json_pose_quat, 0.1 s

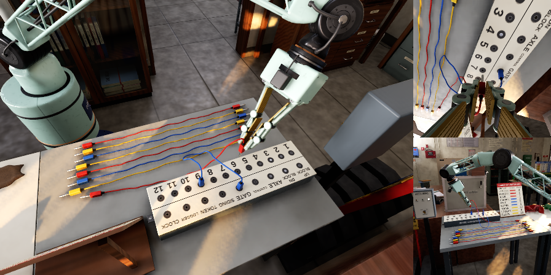R 638 -696 205, -49 -13 -87, 25 -97 0, 13. Base. Camera 361 -997 700, 27 56 -79, 93 -38 5
{"arm": {"position": [0.638, -0.696, 0.205], "rotation": [0.034, 0.958, 0.124, -0.258], "gripper": 0.013}, "base": [0.000, 0.000, 0.000]}

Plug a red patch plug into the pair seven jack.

{"arm": {"position": [0.609, -0.703, 0.192], "rotation": [0.033, 0.958, 0.124, -0.256], "gripper": 0.000}}
